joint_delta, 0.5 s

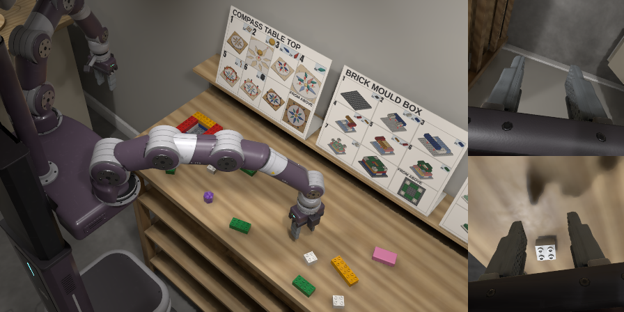R joints 48 67 13 47 0 54 59, 431 -594 69, 0 0 -100, 96 -29 0, 48. L joints 22 20 35 98 0 27 -11, 394 320 132, 0 0 -100, -19 98 0, 48. Torso joints 805. Base. Camera -407 -1050 1448, 49 44 -75, 69 -73 2

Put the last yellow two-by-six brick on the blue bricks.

R503514492487502509496500 L493496501504495499511500 B500471500
